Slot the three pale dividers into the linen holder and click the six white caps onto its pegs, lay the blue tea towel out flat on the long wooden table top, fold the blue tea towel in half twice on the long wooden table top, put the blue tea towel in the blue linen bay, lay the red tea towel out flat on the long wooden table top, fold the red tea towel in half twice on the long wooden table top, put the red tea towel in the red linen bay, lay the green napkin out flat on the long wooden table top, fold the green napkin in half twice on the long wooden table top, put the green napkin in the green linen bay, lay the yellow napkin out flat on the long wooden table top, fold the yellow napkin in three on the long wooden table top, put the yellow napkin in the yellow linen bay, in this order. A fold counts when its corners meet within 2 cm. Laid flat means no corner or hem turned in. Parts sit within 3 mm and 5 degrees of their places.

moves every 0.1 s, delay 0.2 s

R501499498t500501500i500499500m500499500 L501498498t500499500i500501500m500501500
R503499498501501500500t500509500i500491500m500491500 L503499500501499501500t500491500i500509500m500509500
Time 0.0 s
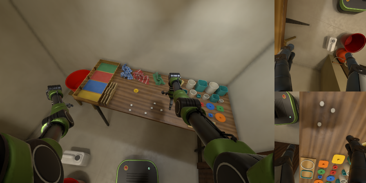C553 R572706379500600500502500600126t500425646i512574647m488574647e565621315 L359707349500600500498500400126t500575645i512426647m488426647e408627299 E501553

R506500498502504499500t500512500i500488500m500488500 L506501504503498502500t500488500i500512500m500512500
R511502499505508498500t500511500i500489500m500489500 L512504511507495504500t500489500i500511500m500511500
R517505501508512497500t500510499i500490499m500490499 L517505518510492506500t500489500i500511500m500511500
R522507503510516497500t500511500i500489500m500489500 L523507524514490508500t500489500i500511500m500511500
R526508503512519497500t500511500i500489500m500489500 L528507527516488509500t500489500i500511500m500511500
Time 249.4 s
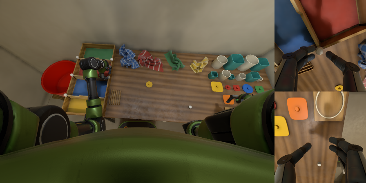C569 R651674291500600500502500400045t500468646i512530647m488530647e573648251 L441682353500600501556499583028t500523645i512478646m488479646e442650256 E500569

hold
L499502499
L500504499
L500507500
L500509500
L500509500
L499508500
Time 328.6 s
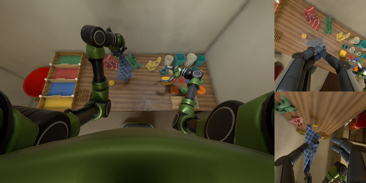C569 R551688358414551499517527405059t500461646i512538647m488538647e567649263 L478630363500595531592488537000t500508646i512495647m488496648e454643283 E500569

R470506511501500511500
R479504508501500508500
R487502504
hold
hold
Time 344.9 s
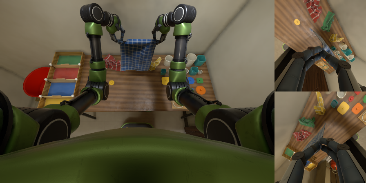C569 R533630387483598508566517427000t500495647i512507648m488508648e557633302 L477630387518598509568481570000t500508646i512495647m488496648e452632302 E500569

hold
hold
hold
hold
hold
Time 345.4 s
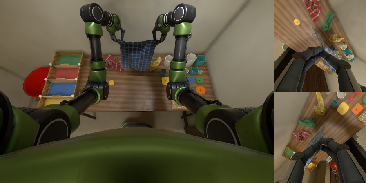C569 R533630387483598508566517427000t500495647i512507648m488508648e557633302 L477630387518598509568481570000t500508646i512495647m488496648e452632302 E500569

hold
hold
hold
hold
hold
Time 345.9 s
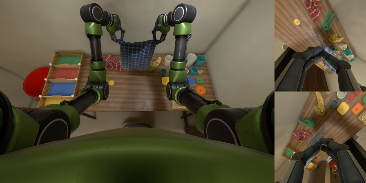C569 R533630387483598508566517427000t500495647i512507648m488508648e557633302 L477630387518598509568481570000t500508646i512495647m488496648e452632302 E500569

hold
hold
R500501499 L500502499
R500507499e500507501 L500507499e501506502
R500515499e500516501 L500516499e501515502
R500525498e500524501 L500525498e500524501
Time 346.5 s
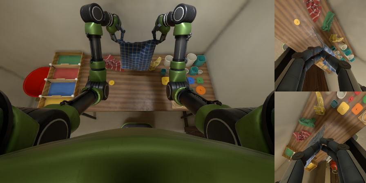C569 R533630387483598508566517427000t500495647i512507648m488508648e557633302 L477630387518598509568481570000t500508646i512495647m488496648e452632302 E500569

R500532499e500529499 L500532499e500529499
R500534499e500530498 L500534499e500530499
R500532499e500529499 L500532499e500529500
R500528498e500528501 L500528498e500528501
R500527498e500528501 L500527498e500528502
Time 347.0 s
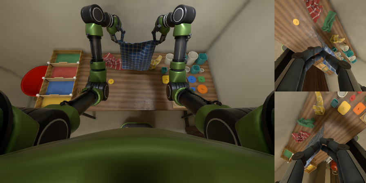C569 R528637388483598508566517427000t500495647i512507648m488508648e552639302 L472637387518598509568481570000t500508646i512495647m488496648e446639301 E500569

R500527498e500528502 L500527498e500528502
R500528499e500529501 L500528498e500528502
R500528499e500528502 L500528499e500528502
R500524499e500527504 L500524499e501526504
R500516499e500520504 L500516499e501520505
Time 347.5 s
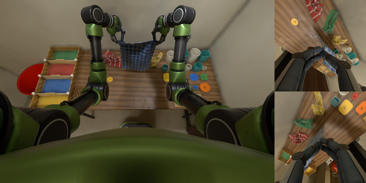C569 R532638387483598508566517427000t500495647i512507648m488508648e555639301 L476637387518598509569481570000t500508646i512495647m488496648e450639301 E500569

hold
hold
hold
hold
R500499501 L500500501
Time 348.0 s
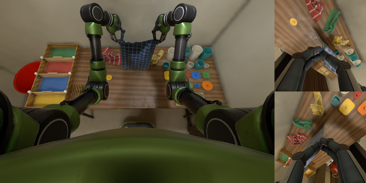C569 R533634389483598508566517427000t500495647i512507648m488508648e557636304 L477633389518598509569481570000t500508646i512495647m488496648e451636304 E500569

R500498504 L500499505
R500497510 L499497511
R500496515 L499496516
R500495520 L499496520
R501495522 L499496522
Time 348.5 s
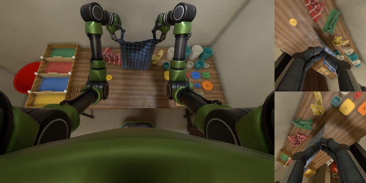C569 R533633390483598508566517427000t500495647i512507648m488508648e557635305 L477633391518598509569481570000t500508646i512495647m488496648e451635305 E500569

R501499520 L499499520
R501503516 L499502516
R500510508 L499509508
R500516500 L499515501
R500521491 L500522491
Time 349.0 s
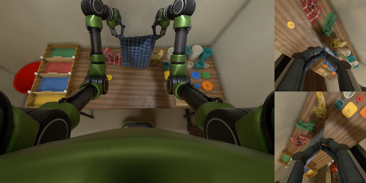C569 R533633398483598508566517427000t500495647i512507648m488508648e557631310 L477633398518598509569481570000t500508646i512495647m488496648e451631310 E500569

R500524485501500500500 L500526484
R500526479 L500528479501500501500
R500526477502500500500 L500528476
R500526474 L500526474502499500500
R500526473502501500500 L500525472
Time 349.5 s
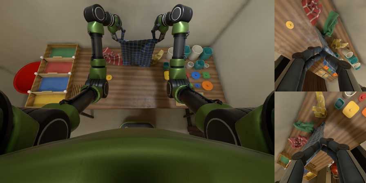C569 R533640396483598508566518427000t500495647i512507648m488508648e557635305 L477641396518598509569481570000t500508646i512495647m488496648e451635305 E500569

R500526471502501500500 L500524472502500500500
R500525471502500500500 L500524472502500500500
R500525470502500500500 L500525472502500500500
R500524470502500500500 L501525471502500500500
R499525470502500500500 L501525471502500500500
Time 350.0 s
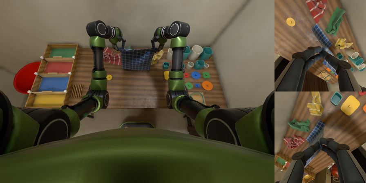C569 R533651386483598511565520427000t500495647i512507648m488508648e557643292 L477651386518598512569479570000t500508646i512495647m488496648e451643293 E500569

R499525470502500500500 L501525470502500500500
R500524471502500500500 L500525470502500500500
R500524471502500500500 L500526470502500500500
R500524471502500500500 L500526471502500500500
R500524471502500500500 L500526470502500500500
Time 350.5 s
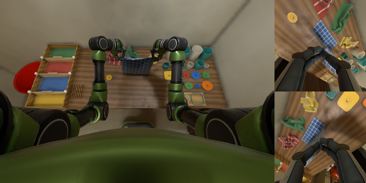C569 R533660375483598514565522427000t500495647i512507648m488508648e557650278 L477661376518597514568477569000t500508646i512495647m488496648e450649278 E500569

R501525471502500499500 L500526470
R501526472502501499500 L500526470502500501500
R501526473502500499500 L500526471502500501500
R500527473502500499500 L500526472502499501500
R500527473502500499500 L500526473502499501500
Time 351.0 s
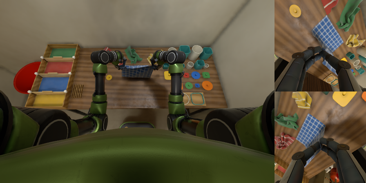C569 R533670365484597517565523428000t500495647i512507648m488508648e558653263 L477671365518597517568476569000t500508646i512495647m488496648e449653263 E500569

R500527473502500498500 L500527473502499502500
R500527473502501498500 L501527473502500502500
R500527473502501498500 L501527473502500502500
R500527473 L501526473502500502500
R500527473502500498500 L501526474502500502500
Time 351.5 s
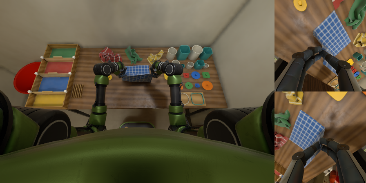C569 R533681355485597519565524428000t500495647i512507647m488508648e559654249 L477681355515597520568475569000t500508646i512495647m488496648e448654249 E500569

R499527473502500498500 L501527474502500502500
R499528473502500498500 L501527474502500502500
R499527473502500498500 L500527473502499502500
R500527472 L499527472502499502500
R500527472502500498500 L499527472
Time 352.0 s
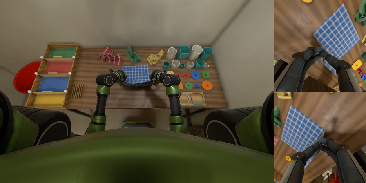C569 R530692343488597522565524428000t500495647i512507647m488508648e556654233 L474692344513597522569475568000t500508646i512495647m488496648e443654235 E500569

R499528472502501498500 L500526472502500502500
R499527471502501498500 L501526472502500502500
R500526471502501498500 L501525473502500502500
R500525471501500497500 L500525472502500502500
R500524471501500497500 L499524471501499503500
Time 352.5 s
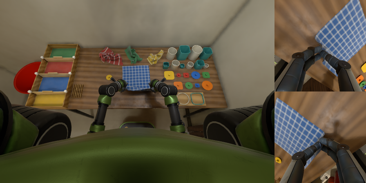C569 R530702333491597524565524428000t500495647i512507647m488508648e559651222 L474703334510596524570475568000t500508646i512495647m488496648e440651223 E500569

R500523470501500497500 L500523470501499504500
R500522469501500496500 L500522469500499504500
R500521470501501496500 L501521470500500504500
R500520471500501496500 L501519470500500504500
R500517474500501496500 L501517474
